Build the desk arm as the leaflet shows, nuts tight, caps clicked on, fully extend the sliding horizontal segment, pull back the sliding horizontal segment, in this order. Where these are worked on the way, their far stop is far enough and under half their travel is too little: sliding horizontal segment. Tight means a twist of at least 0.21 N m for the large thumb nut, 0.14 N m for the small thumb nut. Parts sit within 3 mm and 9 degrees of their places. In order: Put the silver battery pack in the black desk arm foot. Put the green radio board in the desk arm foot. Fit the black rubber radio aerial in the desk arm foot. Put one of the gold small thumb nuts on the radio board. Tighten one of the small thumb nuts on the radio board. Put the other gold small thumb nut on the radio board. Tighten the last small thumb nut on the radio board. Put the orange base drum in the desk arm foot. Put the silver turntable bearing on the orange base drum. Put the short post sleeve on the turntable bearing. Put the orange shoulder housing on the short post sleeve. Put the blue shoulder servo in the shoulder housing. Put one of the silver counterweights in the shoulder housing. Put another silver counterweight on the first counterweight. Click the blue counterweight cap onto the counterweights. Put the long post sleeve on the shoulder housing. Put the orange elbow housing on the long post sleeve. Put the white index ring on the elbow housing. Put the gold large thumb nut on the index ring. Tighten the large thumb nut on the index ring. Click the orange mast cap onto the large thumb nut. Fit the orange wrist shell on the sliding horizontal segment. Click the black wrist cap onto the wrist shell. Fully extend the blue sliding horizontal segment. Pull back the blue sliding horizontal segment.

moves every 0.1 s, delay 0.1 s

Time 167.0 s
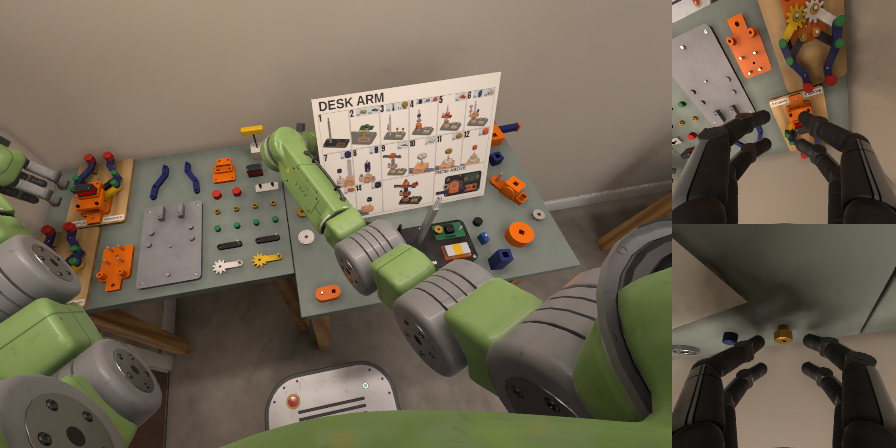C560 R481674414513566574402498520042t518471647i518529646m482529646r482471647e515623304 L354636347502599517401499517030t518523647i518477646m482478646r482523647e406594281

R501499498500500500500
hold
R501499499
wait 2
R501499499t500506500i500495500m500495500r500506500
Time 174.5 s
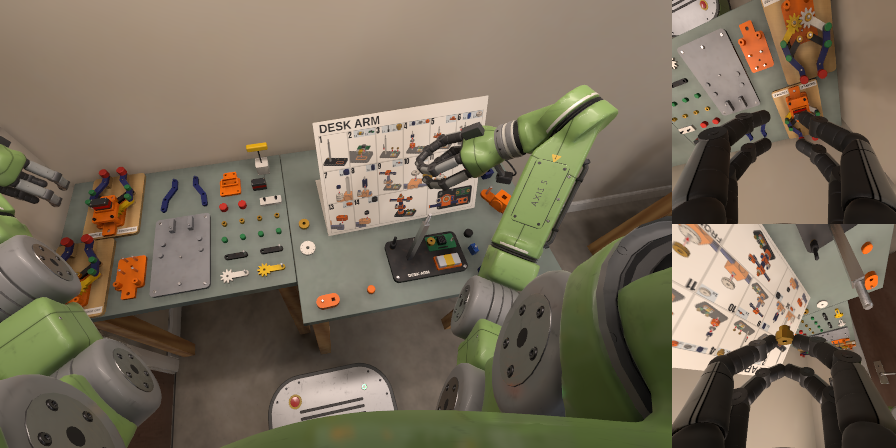C560 R546632357433571522467498406015t518486647i518517647m482506643r482495643e558622281 L354636347502599517401499517030t518523647i518477646m482478646r482523647e405594282

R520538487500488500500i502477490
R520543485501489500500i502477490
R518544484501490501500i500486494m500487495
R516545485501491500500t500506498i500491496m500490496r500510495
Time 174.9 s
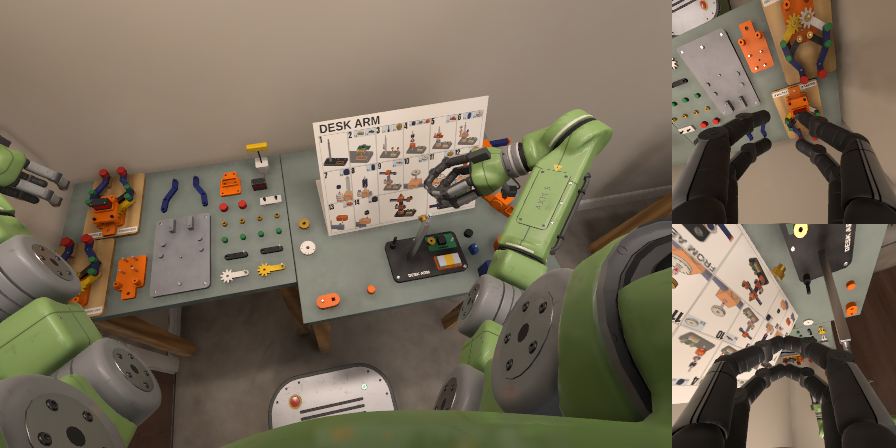C560 R554648352429570511482498402000t518495643i518506643m482506643r482495643e559621279 L354636347502599517401499517030t518523647i518477646m482478646r482523647e405594282

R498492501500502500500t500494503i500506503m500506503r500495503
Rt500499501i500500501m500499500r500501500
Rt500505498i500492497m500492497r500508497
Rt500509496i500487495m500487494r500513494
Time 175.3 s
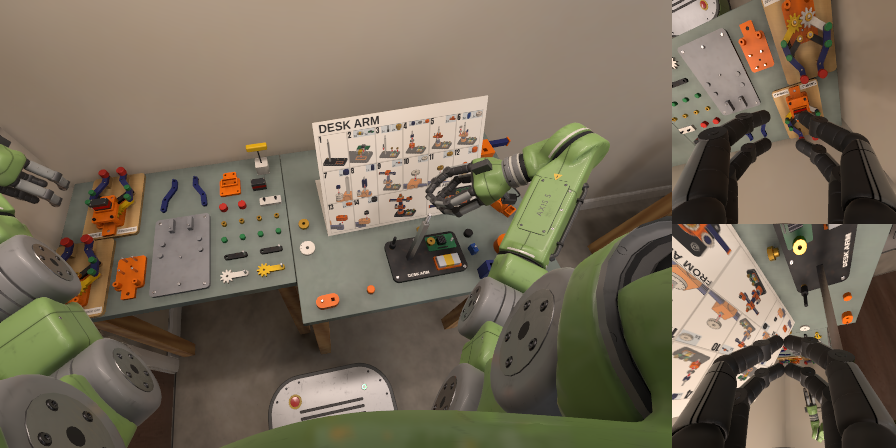C560 R554648352429570511482498402000t518492645i518507644m482508645r482494645e559621279 L354636347501599517401499517030t518523647i518477646m482478646r482523647e405594282

hold
R501499500t500495502i500506503m500505502r500494502
Rt500493502i500509503m500507503r500492503
R500498499t500488501i500513502m500512502r500487502
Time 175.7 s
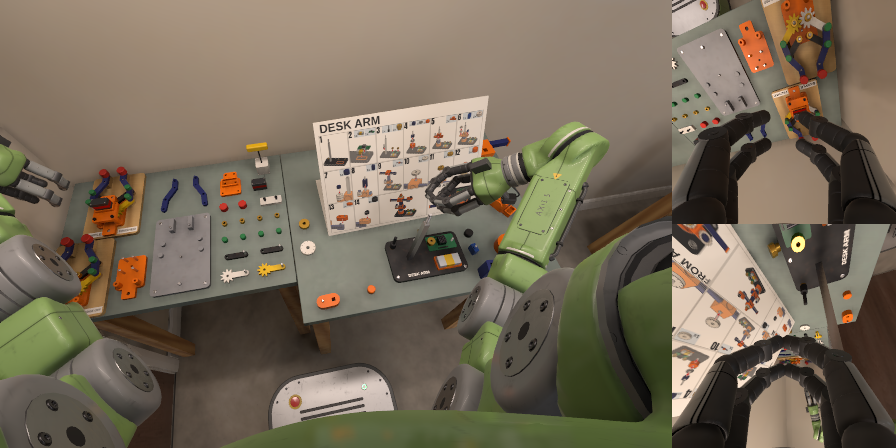C560 R554648352429570511482498402000t518491646i518507645m482508645r482493645e559621279 L354636347502599517401499517030t518523647i518477646m482478646r482523647e405594282

R500496499t500486501i500516501m500515501r500484501
R500487501500499499500t500484500i500517500m500517500r500482500
R499478506501498498500t500486500i500515500m500516500r500484500
R497470518503493494500i500510500m500510500r500490500
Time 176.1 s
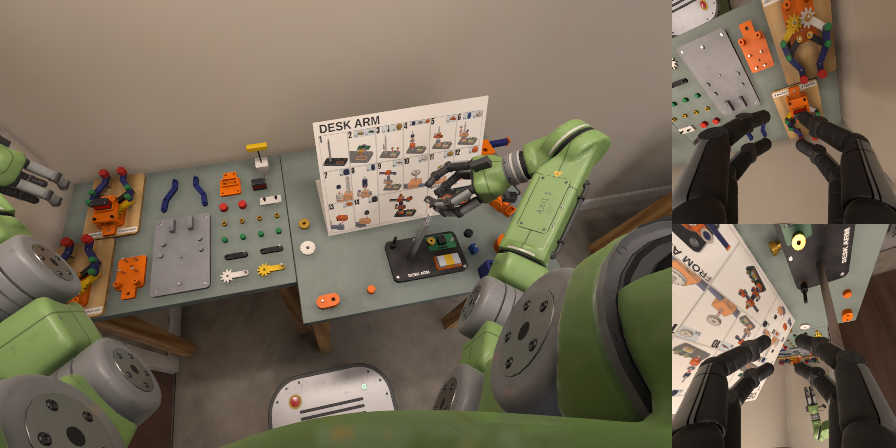C560 R554645353430570511483498402036t518473647i518526647m482525647r482474647e560617280 L354636347502599517401499517030t518523647i518477646m482478646r482523647e405594282

R495468529505487489500
R494472533506484487500
R495480530505485488500
R496483527505485488500
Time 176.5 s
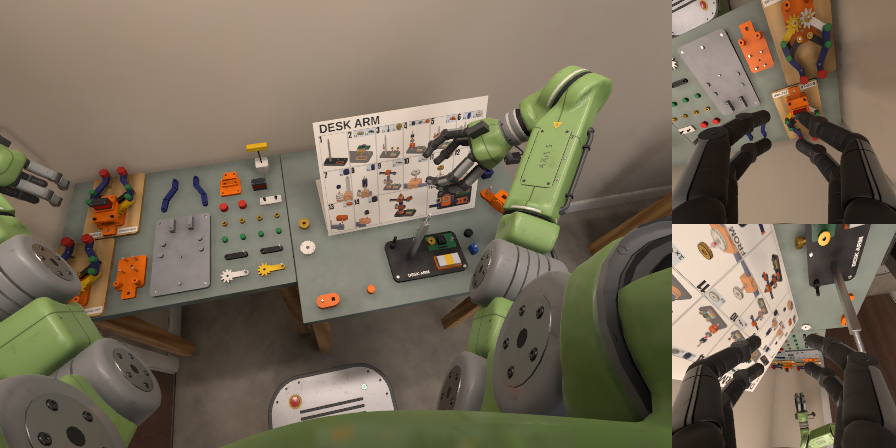C560 R551634364439579504501505400049t518467646i518533647m482532647r482467647e561603293 L354636347501599517401499517030t518523647i518477646m482478646r482523647e405594282

R497483525505485488500
R496483524504484488500
R495485524503484489500
R495486525502483489500
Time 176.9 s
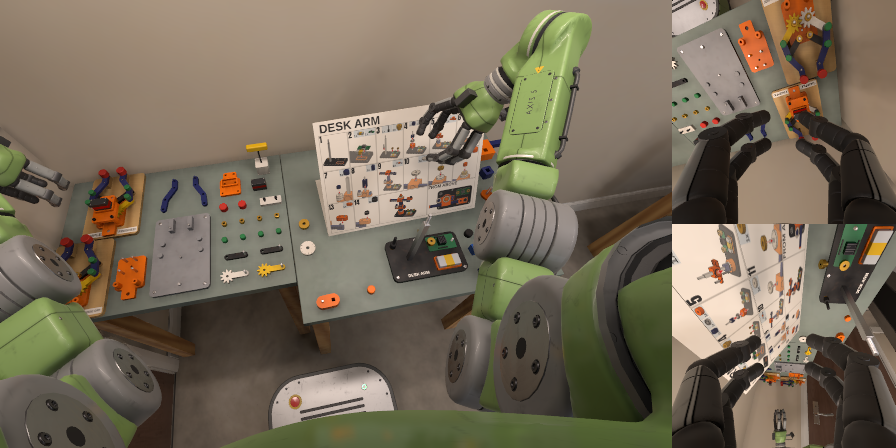C560 R550628374453588495525508403050t518467646i518533647m482533647r482467647e559590306 L354636347501599517401499517030t518523647i518477646m482478646r482523647e405594282

R496487526502483490500
R496489526502485491500
R497492525501487492500e493482530
R497494524501487493500e493485530
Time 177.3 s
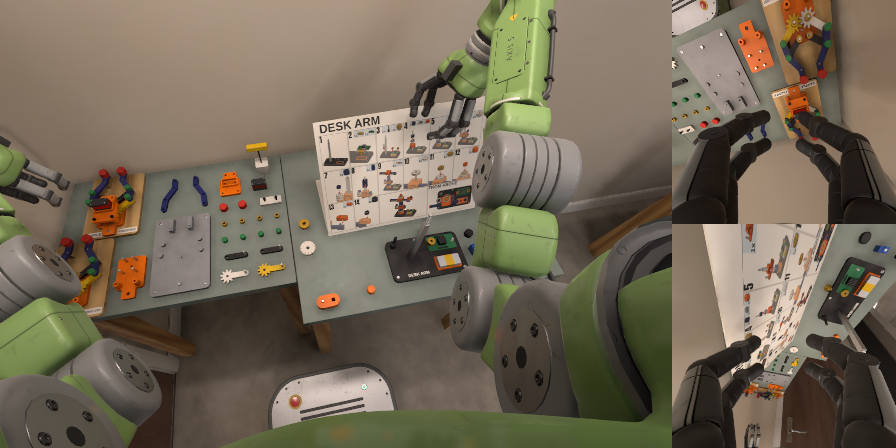C560 R548623385467593487547505412050t518467646i518533647m482533647r482467647e556579318 L354636347501599517401499517030t518523647i518477646m482478646r482523647e405594281

R498494523501488493500e493487529
R499496520501491495500e494490526
R499499516500494497500e496494521 Le499499502
R500500513500496498500
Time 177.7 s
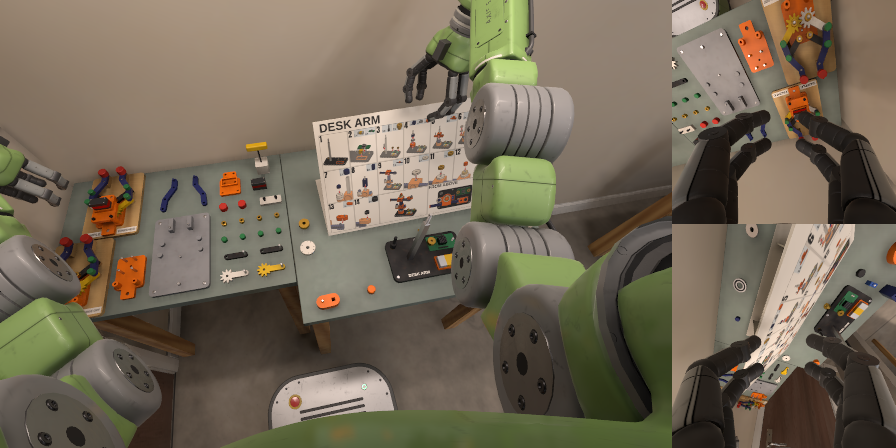C560 R547621394477596482561500421050t518467646i518533647m482533647r482467647e554572329 L354635346501599517401499517030t518523647i518477646m482478646r482523647e405593281

R500499512501496498500
R500499507
R500499501501499499500
hold
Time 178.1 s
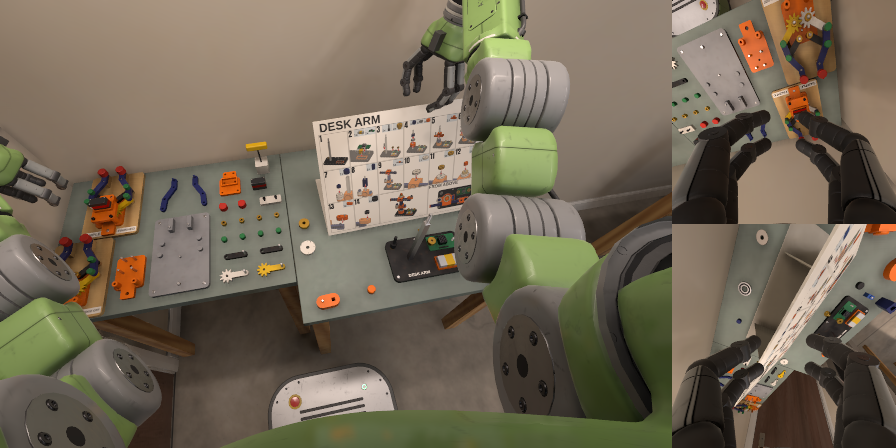C560 R547621399480596481564498423050t518467646i518533647m482533647r482467647e553570332 L354635346501599517401499517030t518523647i518477646m482478646r482523647e405593281

hold
hold
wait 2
R500500498
R500500497
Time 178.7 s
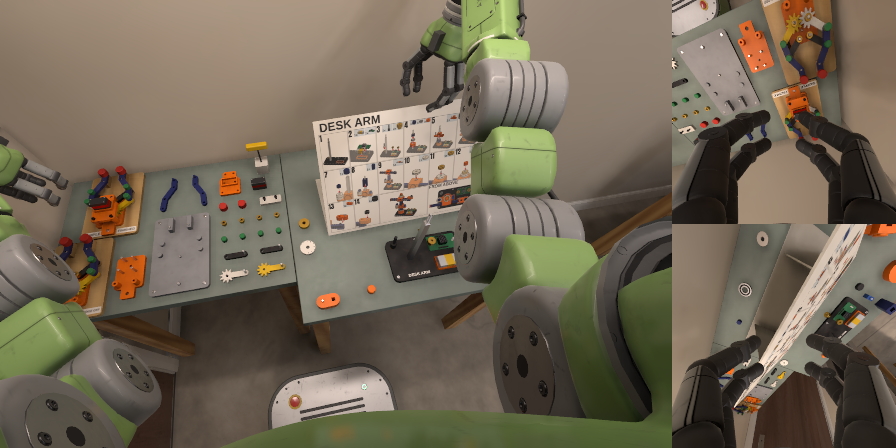C560 R547621399480596481564498424050t518467646i518533647m482533647r482467647e553570332 L354635346502599517401499517030t518523647i518477646m482478646r482523647e405593281

hold
hold
hold
R500488498502500499500
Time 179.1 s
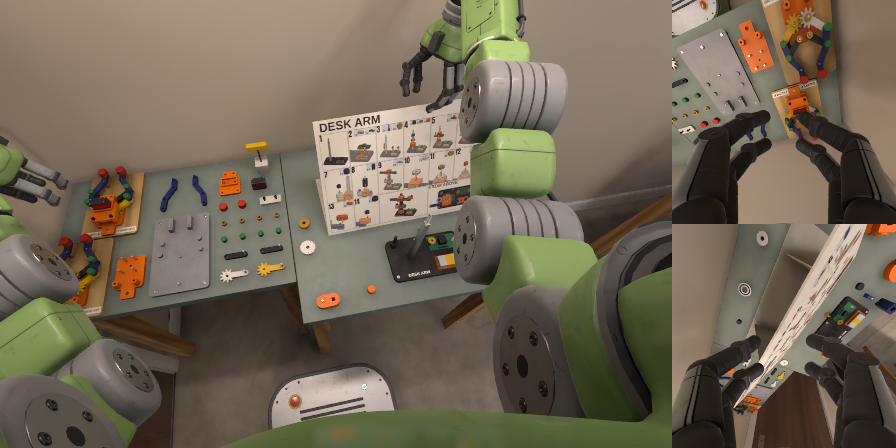C560 R547621398480596481564498423050t518467646i518533647m482533647r482467647e553571332 L354635346502599517401499517030t518523647i518477646m482478646r482523647e405593281

R500476498503500497500
R500468498504500496500e495486497 Le499498502
R500470497503500496500
R500481497502500497500
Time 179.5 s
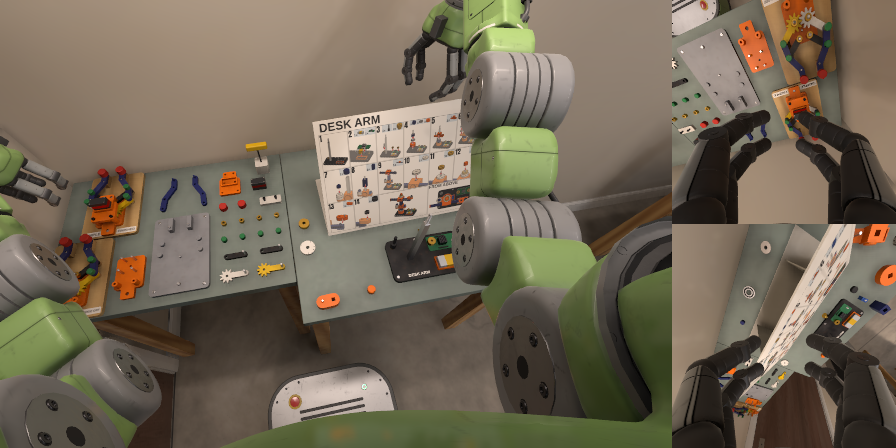C560 R547611398485598486564499423050t518467646i518533647m482533647r482467647e551566330 L354635346502599517401499517030t518523647i518477646m482478646r482523647e405593281

hold
hold
hold
hold
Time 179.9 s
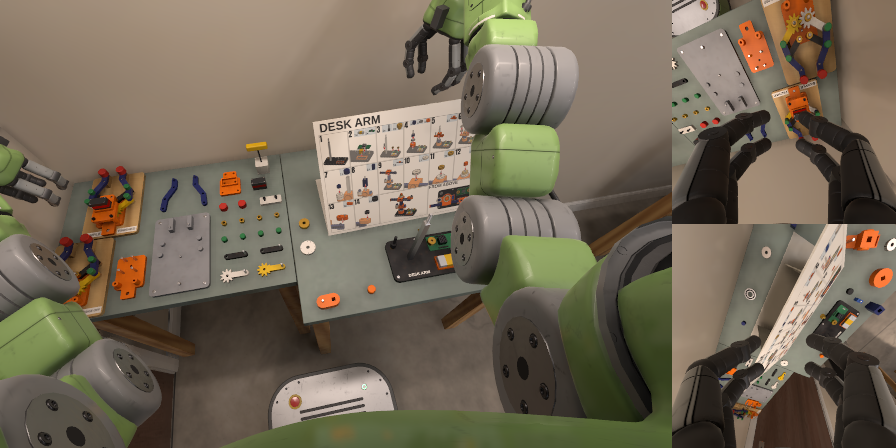C560 R547609398486598487564499423050t518467646i518533647m482533647r482467647e551564330 L354635346502599517401499517030t518523647i518477646m482478646r482523647e405593281

R501499498 B495494500
B486484500
B476472500
B469462500
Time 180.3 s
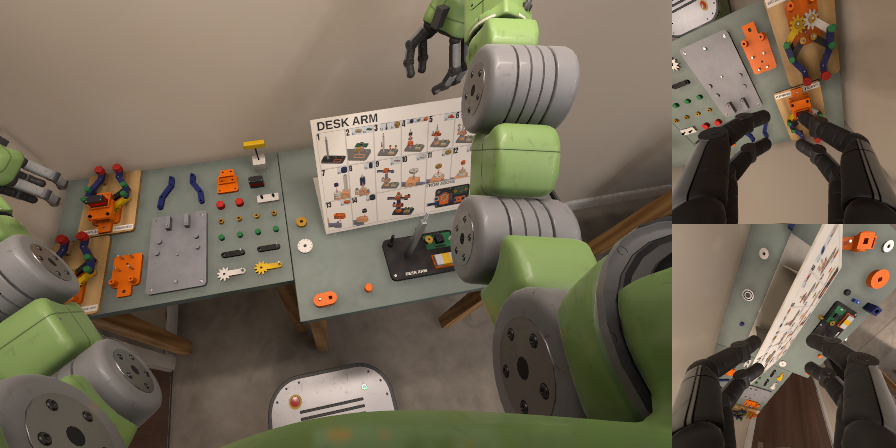C561 R548609397487598486564498423050t518467646i518533647m482533647r482467647e554564328 L356636345502599517401499517030t518523647i518477646m482478646r482523647e409593279

B463455500
B460452500
B460453499
B464457500
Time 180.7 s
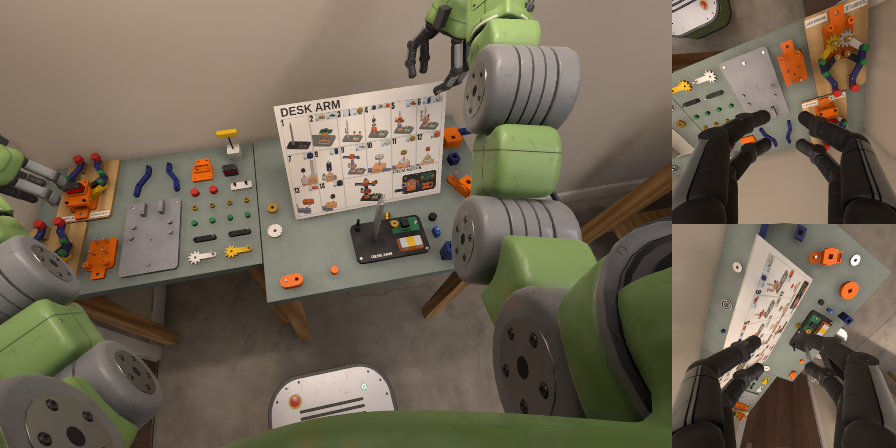C560 R547609398486598487564499423050t518467646i518533647m482533647r482467647e549564330 L354634347501598517401498517030t518523647i518477646m482478646r482523647e404593282

B469463500
B477472500
B487484500
hold
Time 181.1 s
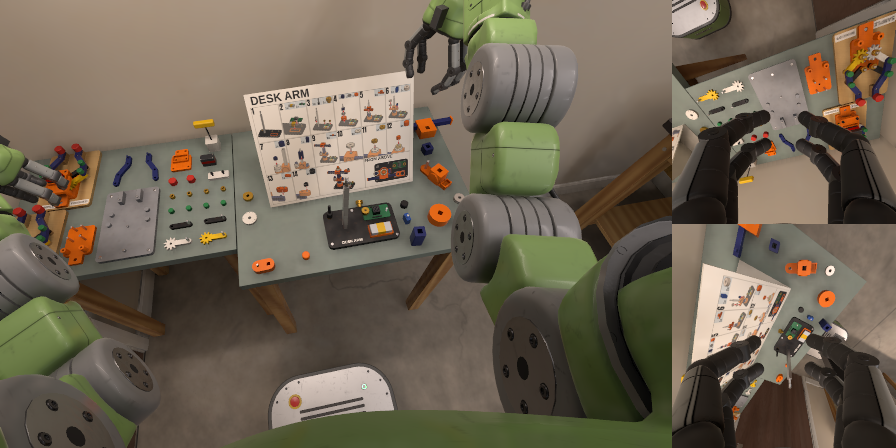C560 R546609399486598487564499423050t518467646i518533647m482533647r482467647e549564331 L353634347501599517401498517030t518523647i518477646m482478646r482523647e403593283

hold
hold
hold
hold
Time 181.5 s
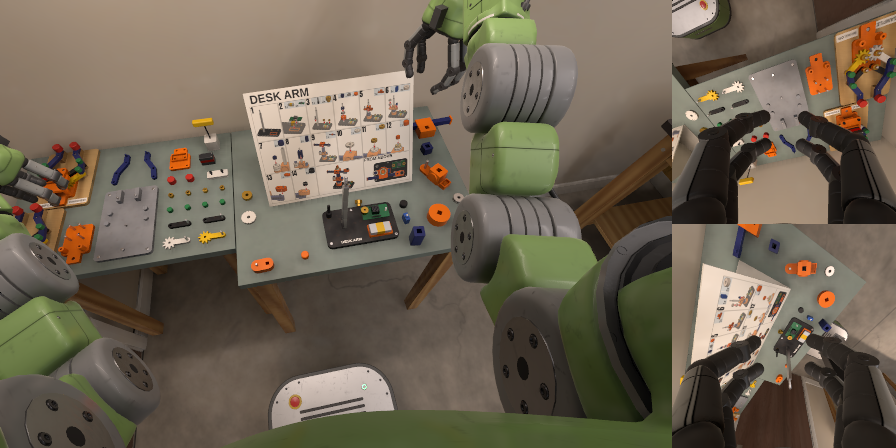C561 R547609398486598486564498423050t518467646i518533647m482533647r482467647e552564329 L355636346502599517401499517030t518523647i518477646m482478646r482523647e407593280

hold
hold
hold
hold
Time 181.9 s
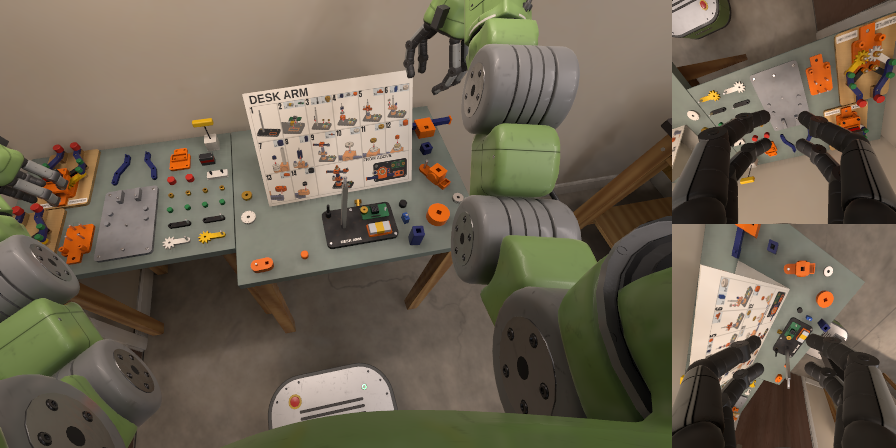C560 R547609398486598487564499423050t518467646i518533647m482533647r482467647e550564330 L354635347501599517401498517030t518523647i518477646m482478646r482523647e405593282

hold
R495509496500505499500t500502500i500498500m500498500r500502500
R492520492501512498500i500497500m500497500r500503500
R487533489501521497500t500507499i500489498m500489498r500511498
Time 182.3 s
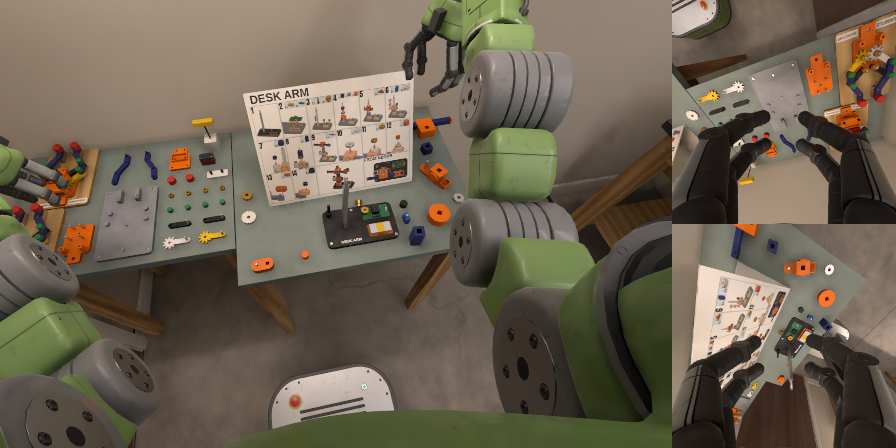C560 R545613397486598488558498419047t518468647i518531647m482531647r482468647e550570328 L354635346502599517401499517030t518523647i518477646m482478646r482523647e405593281

R483540488501529496500t500502500i500497500m500498500r500503500e489551485 Le499498502
R480545487501536496500t500507499i500491498m500491498r500509498
R478545487502541496500t500498501i500504501m500504501r500496501e487547478
R480542488503543498500m500504501r500496501
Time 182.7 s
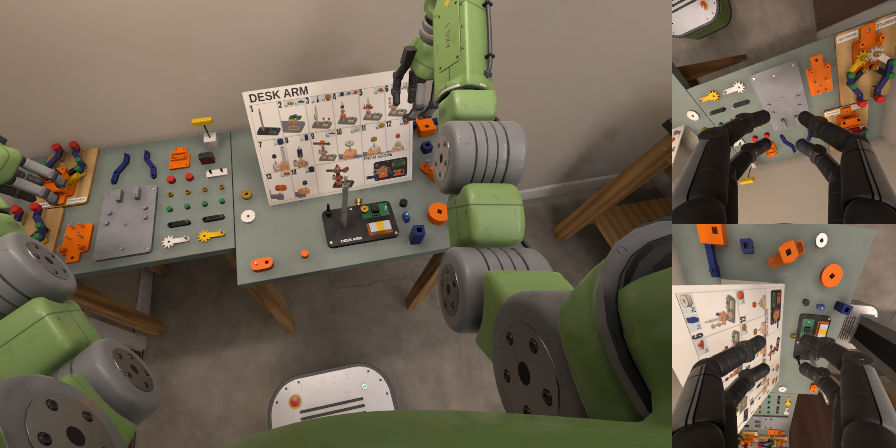C560 R537630393489599496514498401034t518474646i518524646m482524645r482476646e545590320 L354634346502599517401499517030t518523647i518477646m482478646r482523647e405592281

R482539489503542499500e490542479 Le500498501
R487532490503535500500t500499500i500502500
R490524492502528500500
R492519494502523500500
